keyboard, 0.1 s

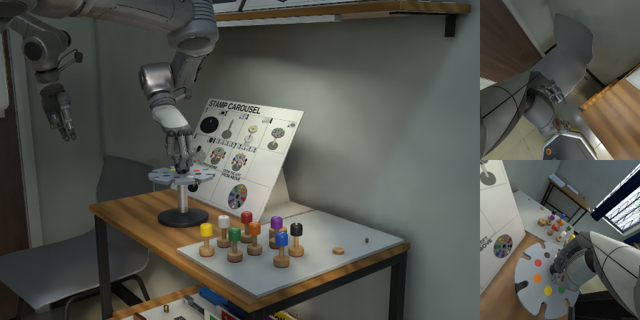R -150 296 1266, 0 100 0, 48 0 -88, 19, tips 16 34 133, 25 70 135, 6 67 133, -11 46 61. L -469 238 1435, 37 86 -34, 37 -47 -80, 49, tips 13 -18 134, 26 -84 136, 7 -84 136, -11 -43 72. Base. Camera 1238, 0 22 98, 100 1 0

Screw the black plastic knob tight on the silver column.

R> a1 e12 x15 L> x1
